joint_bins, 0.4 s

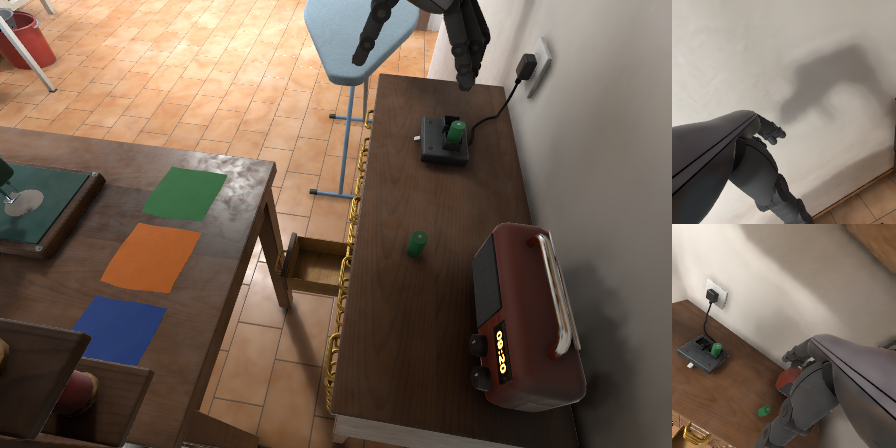R joints -43 71 127 15 -42 60, 365 -410 1191, 0 0 -100, 100 0 0, 96, tips 15 -12 123, 26 105 124, 5 106 125, -16 106 122, -40 102 103. L joints 2 27 112 23 -75 10, 487 387 1192, 0 0 -100, -100 0 0, 96, tips 15 12 123, 26 -105 124, 5 -106 125, -16 -106 122, -40 -102 103. Torso joints 774. Base. Camera 333 -797 1406, -7 57 -82, 99 15 2

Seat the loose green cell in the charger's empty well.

136 115 130 137 120 109 255 128 128 128 128 128 128 128 128 128 128 128 128 128 128 128 128 129 128 129 128 128 255 128 128 128 128 128 128 128 128 128 128 128 128 128 128 128 128 128 140 128
